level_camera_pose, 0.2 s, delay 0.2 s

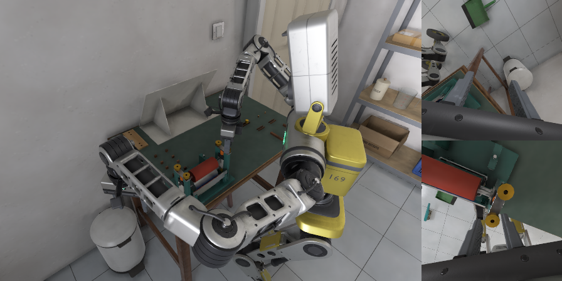R 77 610 681, 0 100 0, 22 0 97, 32. L -206 585 399, -1 100 0, -99 -1 12, 60. Base. Camera 805, 1 65 76, 100 -2 0
R519653420500600500522500597032 L449646350499600500401499512060 B500500500

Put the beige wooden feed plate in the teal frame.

R531648425500600500522500597032
